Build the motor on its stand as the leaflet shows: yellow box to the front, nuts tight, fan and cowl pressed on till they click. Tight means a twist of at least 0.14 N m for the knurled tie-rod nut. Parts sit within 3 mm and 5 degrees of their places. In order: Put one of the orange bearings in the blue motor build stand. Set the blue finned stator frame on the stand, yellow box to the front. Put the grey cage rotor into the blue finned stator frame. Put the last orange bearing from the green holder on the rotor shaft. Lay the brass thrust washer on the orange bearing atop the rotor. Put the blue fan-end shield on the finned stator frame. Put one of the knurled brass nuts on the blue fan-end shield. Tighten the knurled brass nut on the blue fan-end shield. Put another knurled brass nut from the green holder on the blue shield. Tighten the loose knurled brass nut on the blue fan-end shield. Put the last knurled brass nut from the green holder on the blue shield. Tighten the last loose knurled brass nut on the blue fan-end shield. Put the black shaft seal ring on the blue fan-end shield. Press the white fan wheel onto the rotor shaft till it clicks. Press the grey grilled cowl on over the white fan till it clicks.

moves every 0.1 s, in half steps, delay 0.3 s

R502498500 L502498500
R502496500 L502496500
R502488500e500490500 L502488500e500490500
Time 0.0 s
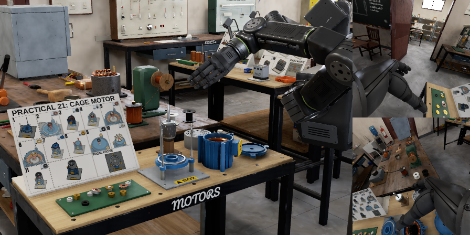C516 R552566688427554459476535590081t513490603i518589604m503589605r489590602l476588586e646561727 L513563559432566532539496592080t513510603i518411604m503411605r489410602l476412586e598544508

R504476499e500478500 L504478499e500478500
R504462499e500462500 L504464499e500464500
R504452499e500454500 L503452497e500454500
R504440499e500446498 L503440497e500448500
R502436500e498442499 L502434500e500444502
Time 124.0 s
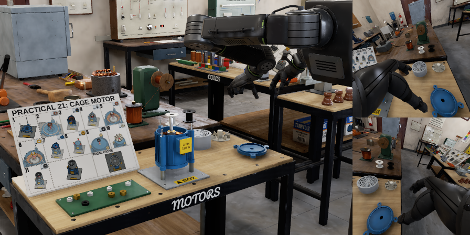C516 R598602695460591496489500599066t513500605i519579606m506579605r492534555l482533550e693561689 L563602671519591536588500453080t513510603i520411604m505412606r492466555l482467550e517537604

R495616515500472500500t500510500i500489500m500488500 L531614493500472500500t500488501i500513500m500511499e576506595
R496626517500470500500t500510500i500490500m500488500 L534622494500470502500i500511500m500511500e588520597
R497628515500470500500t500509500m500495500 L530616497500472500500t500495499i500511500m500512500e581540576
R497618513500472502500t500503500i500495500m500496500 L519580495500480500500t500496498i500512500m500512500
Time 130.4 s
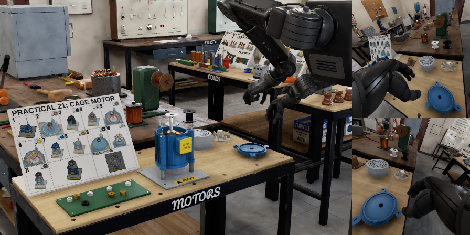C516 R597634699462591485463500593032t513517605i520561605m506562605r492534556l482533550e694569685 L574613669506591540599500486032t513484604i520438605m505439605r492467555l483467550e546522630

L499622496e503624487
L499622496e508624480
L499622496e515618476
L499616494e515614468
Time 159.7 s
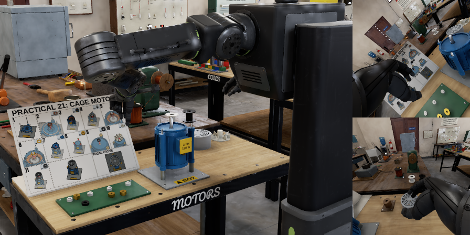C516 R550603687432571482474500597035t513515604i520563605m505563605r492534555l482533550e656555650 L458603595494598516534517408041t512492606i518427607m504451596r492466555l482467550e457540495

Li499498500m500499495
Lm500500497
hold
L500510498t500491501i500504501
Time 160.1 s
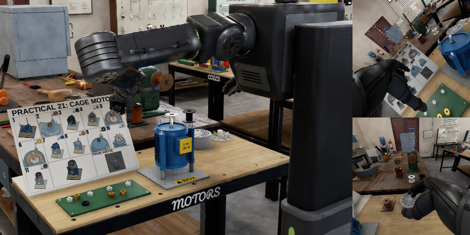C516 R550603687432571482474500597035t513515604i520563605m505563605r492534555l482533550e656555650 L458603595494598516534517408060t512510603i512411604m505463564r492466555l482467550e457540495

L497544495496498499500t500485501i500508501
L491582490491496496500t500484501i500512501
L489606488488496494500t500487500i500508499
L487614487486496495500t500487500i500505498
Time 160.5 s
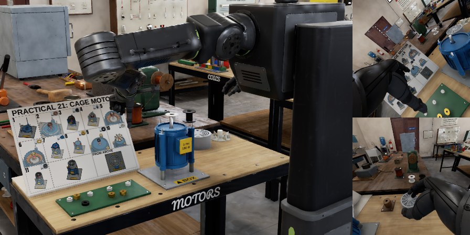C516 R550603687432571482474500597035t513515604i520563605m505563605r492534555l482533550e656555650 L458604595494598516534517408053t513505604i513416605m505464562r492466555l482467550e457542495

L487614489489496496500t500494500i500506499
L487616487487494497500t500496500i500511500
L487614487487494497500t500498500i500506500
L489612488489496496500t500497500i500505500
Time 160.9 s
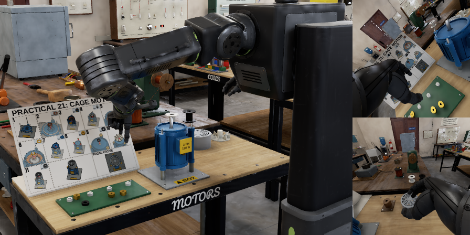C516 R550603687432571482474500597035t513515604i520563605m505563605r492534555l482533550e656555650 L456621593497599510537510408029t512488604i513427605m505464562r492466555l482467550e458553498

L491602490491496498500t500497500i500505500
L494592491493498497500t500501500i500501500
L497576495496498499500t500496500i500504500
L499560496t501500500i500499500
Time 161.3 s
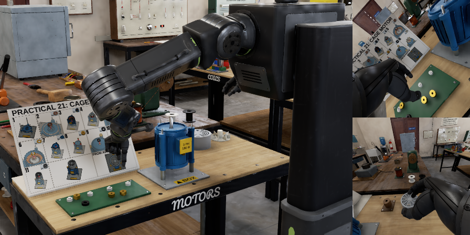C516 R550603687432571482474500597035t513515604i520563605m505563605r492534555l482533550e656555650 L454641591499600503539503408022t512485604i513436605m505464562r492466555l482467550e460564502

L501536498t501500500
Lt500501500i500499500
hold
hold
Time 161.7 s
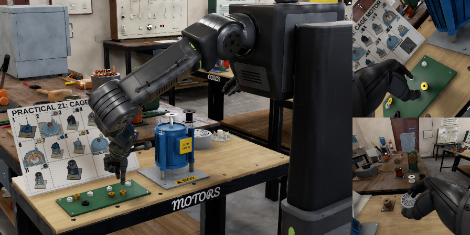C516 R550603687432571482474500597035t513515604i520563605m505563605r492534555l482533550e656555650 L453654590501600500540500409019t513483604i513438605m505464562r492466555l482467550e463571504

L507512503
L509524504
L511532504
L509532502
